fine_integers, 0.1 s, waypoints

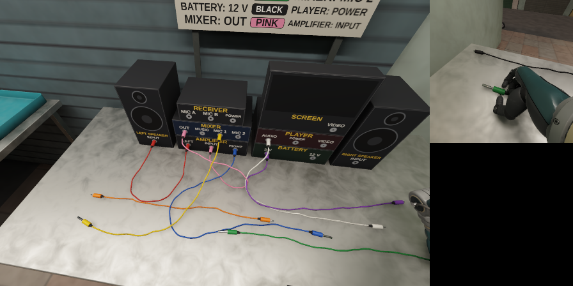R 211 -703 -3, -10 -52 -85, -98 20 0, 13, tips 17 27 106, 17 67 107, 7 43 74, -10 40 66, -22 39 59. Base. Camera 131 -11 652, 67 -3 -74, -5 -100 0
21118,-70332,-327,16902,-20647,4854,1252,1712,2737,10580,1733,6664,10728,666,4313,7375,-983,4042,6579,-2151,3888,5932,0,0,0

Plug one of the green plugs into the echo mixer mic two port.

21084,-70310,-401,16973,-20660,4914,1188,1635,2781,10608,1710,6629,10705,665,4335,7353,-988,4033,6543,-2130,3881,5934,-18,7,3
